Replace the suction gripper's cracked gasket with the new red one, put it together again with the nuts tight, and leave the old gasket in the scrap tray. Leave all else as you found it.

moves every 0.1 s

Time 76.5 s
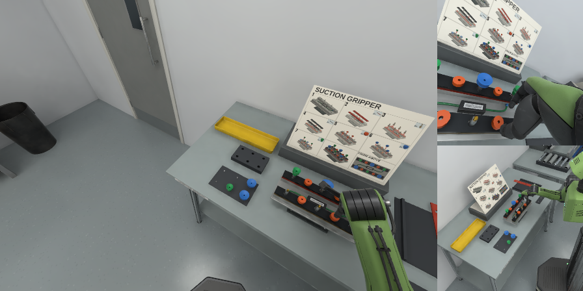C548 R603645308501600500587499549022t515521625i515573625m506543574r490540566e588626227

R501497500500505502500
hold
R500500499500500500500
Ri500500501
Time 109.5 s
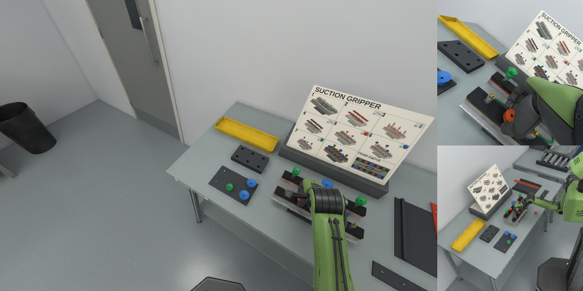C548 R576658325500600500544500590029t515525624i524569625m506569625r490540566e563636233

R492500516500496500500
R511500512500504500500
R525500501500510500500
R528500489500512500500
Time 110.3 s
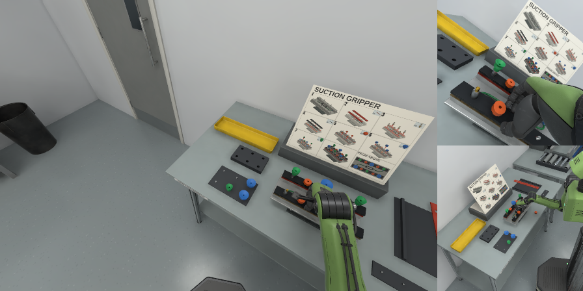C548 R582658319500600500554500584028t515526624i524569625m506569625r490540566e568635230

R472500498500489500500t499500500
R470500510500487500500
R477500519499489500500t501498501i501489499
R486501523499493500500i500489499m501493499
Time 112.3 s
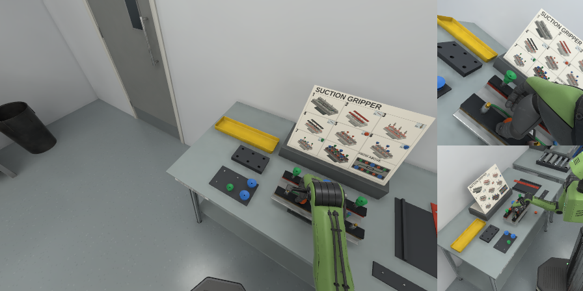C548 R581658328500600500549500587035t526519625i523569625m507568625r490540566e564635237

R521500480500510500500t494505500
R512501474500506499500
R498501477501500500500t491512499
R483501485500494500500t496505499
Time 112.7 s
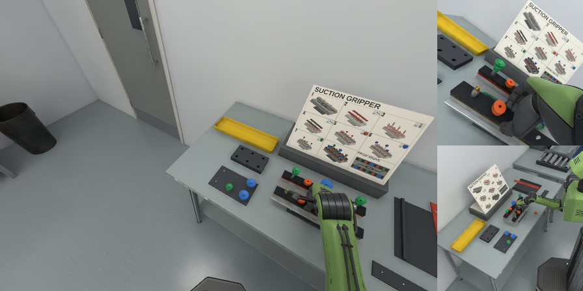C548 R582658319500600501554499584029t516525625i523569625m507569625r490540566e568635229

R471500499500489500500t498501499
R470500511499487500500t500499500
R476501520499489500500i502489499
R485501523499493500500t501499500i500488498
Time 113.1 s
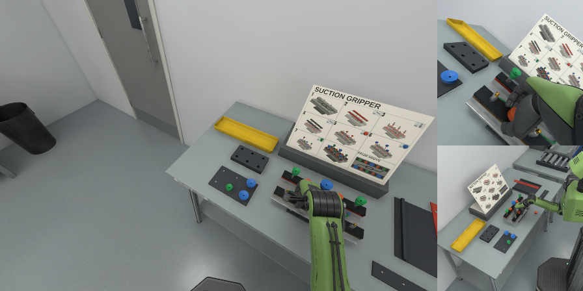C548 R574658323500600500541500591031t515525624i524570625m507572625r490540566e561637231

R502500521500500500500i500497500m500493499
R518500515500506500500m500498500
R528501502500510500500i500502500m500500501
R528500490500512500500i500501500m500501500
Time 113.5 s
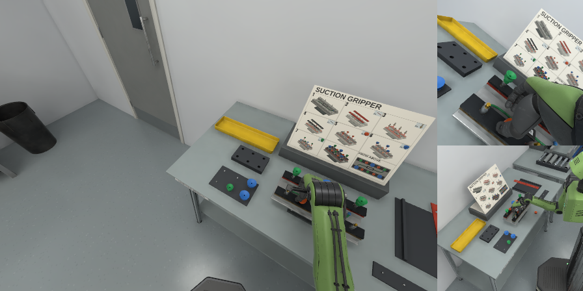C548 R581658328500600500549500587033t527520625i524568625m507569625r490540566e564635237

R520500479500510500500t494503500
R512501473500506499500
R498502477500500500500t491512499
R483501486500494500500t496503499
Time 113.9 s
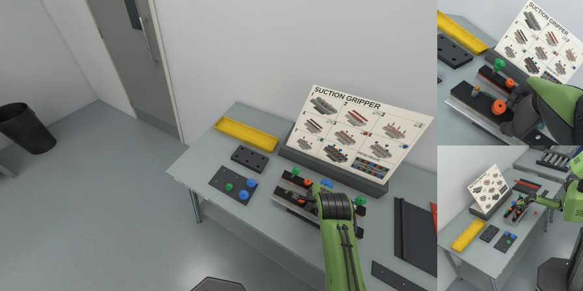C548 R582658319500600500554500584029t515525624i524569625m507569625r490540566e568635229

R471499500500489500500t498500500
R470499511500487500500t501499500
R477501519499489500500t501499500i500489498
R488501520i499491499m501492499
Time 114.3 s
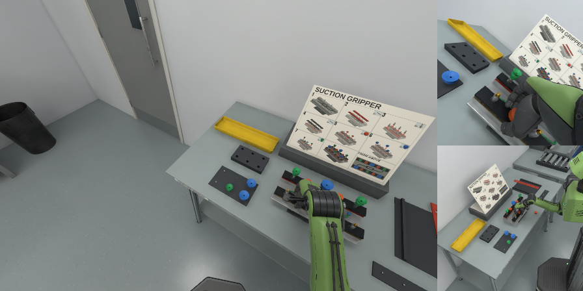C548 R574658324500600500541500591031t515525624i524569625m507571625r490540566e561637231

R506499509500502500500i500498500m500493499
R519499496500508500500i500501500m500499500
R517500492500508500500i500502500
hold
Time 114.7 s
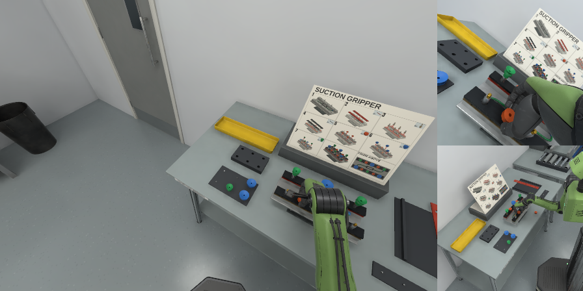C548 R579658324500600500548500588029t515524624i524569625m507569625r490540566e564636233

R500499499
hold
Rt500503500i500497500m500496500
Rt500504500i500496500m500495500
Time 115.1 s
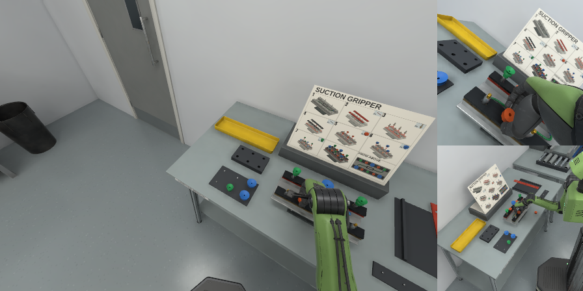C548 R579658323500600500548500588027t515526624i524568625m507567625r490540566e565636233

Rt500504500m500495500
Rt500504500i500496500m500495500
Rt500499500i500496500m499500500
Ri500496500
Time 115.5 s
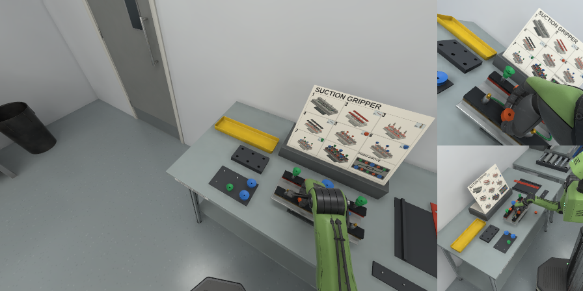C548 R579657323500600500548500588023t515526624i524564625m506565626r490540566e565636233

Rt500505499i500499500m500496499
Rt501511498i499497499m500494498r500500497
Rt501509498i499498499
Rt501509498i499496499r500500497
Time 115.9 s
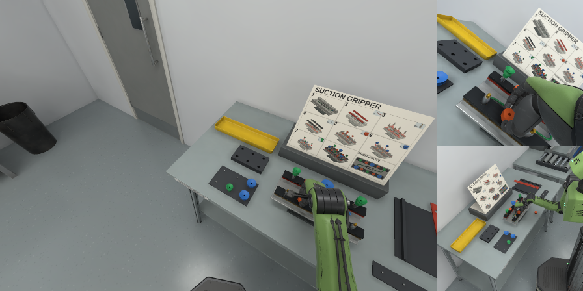C548 R579658323500600500548500588021t515528624i524564625m506564625r490540563e565636233

Rt500509498m500495498r500500497
hold
Rr500500497
Rr500501497
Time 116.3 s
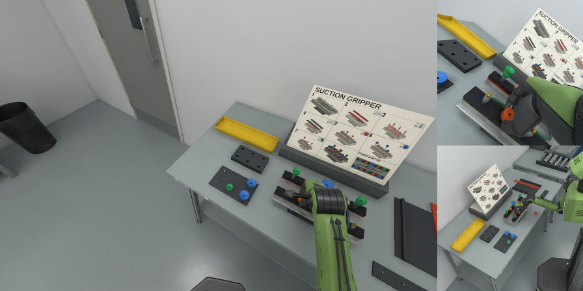C548 R579658323500600500548500588020t515528624i524564625m506564625r490540560e565636233

hold
R499500500500500500500
Rr500501498
hold
hold
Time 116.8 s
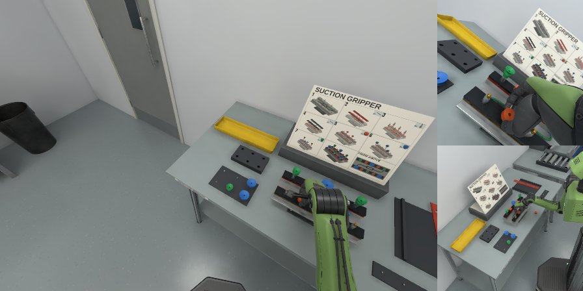C548 R579658323500600500548500588020t515528624i524564625m506564625r490542557e564636233

R499497500r500501499
R500494500
R500494500
hold
